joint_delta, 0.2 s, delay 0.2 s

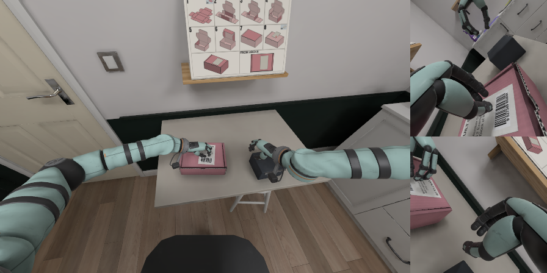R joints 79 81 -103 132 163 46 -91, 454 -201 929, 31 14 -94, 85 39 34, 20, tips 13 23 104, 17 56 105, 3 56 105. L joints 57 42 -68 90 111 -25 -39, 489 -8 863, 11 -41 -91, -24 88 -42, 7, tips 12 -29 105, 18 -48 105, 3 -49 106. Torso joints 266. Base. Head 0 42. Camera 129 -1 1391, 67 0 -74, 0 -100 0

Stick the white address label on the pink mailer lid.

R500499500498501499500501i500500500 L474491500499488510482499t500499500i500500500m500500500 B500500500 E500500
